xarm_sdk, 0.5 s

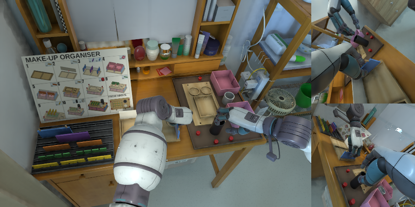R 526 -11 875, 39 7 -92, 80 48 38, 30, tips 21 32 153, 30 83 155, 6 83 154. L 643 136 817, 38 -12 -92, 25 97 -2, 6, tips 22 -43 154, 30 -69 155, 5 -70 155. Base. Camera 223 442 1605, 55 -26 -79, -39 -92 4
right.set_servo_cartesian([525.9, -10.9, 874.9, 157.7, 7.3, 117.9])
right.set_gripper_position(214)
right.move_thumb(21.4, 32.3, 153.4)
right.move_index(29.6, 82.8, 154.7)
right.move_middle(6.0, 82.7, 154.2)
left.set_servo_cartesian([642.9, 136.2, 816.9, -178.5, 23.6, 166.3])
left.set_gripper_position(42)
left.move_thumb(21.6, -43.4, 153.5)
left.move_index(30.2, -69.2, 155.1)
left.move_middle(5.4, -70.1, 155.0)
base.move(0.0, 0.0, 0.0)

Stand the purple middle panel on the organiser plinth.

right.set_servo_cartesian([525.8, -10.9, 875.0, 157.7, 7.3, 117.9])
right.move_thumb(21.1, 31.8, 153.0)
right.move_index(29.6, 83.0, 154.7)
right.move_middle(6.0, 83.0, 154.0)
left.set_servo_cartesian([651.5, 173.5, 866.1, -178.9, 23.3, 170.8])
left.set_gripper_position(137)
left.move_thumb(21.6, -38.0, 153.5)
left.move_index(30.2, -77.7, 155.0)
left.move_middle(5.4, -77.9, 155.0)
base.move(0.0, 0.1, 0.0)
